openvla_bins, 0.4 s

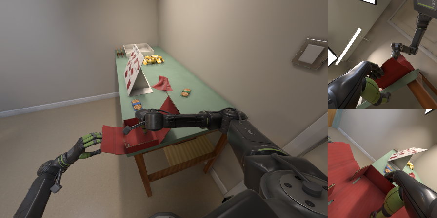R -122 84 637, -13 58 81, -47 -75 47, 96, tips 15 -9 122, 21 104 124, 4 105 125, -12 106 122, -28 102 103. L -290 174 560, 81 -5 59, -30 82 48, 51, tips 15 -14 124, 21 -80 125, 4 -79 125, -12 -81 121, -27 -83 110. Base. Camera 1371, 0 -75 -66

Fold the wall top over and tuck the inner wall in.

128 128 128 128 128 128 255 128 128 128 128 128 128 128 128 128 128 128 128 128 128 128 142 108 117 126 132 135 140 128 128 128 128 128 128 127 127 129 128 128 128 128 128 128 128 128 128
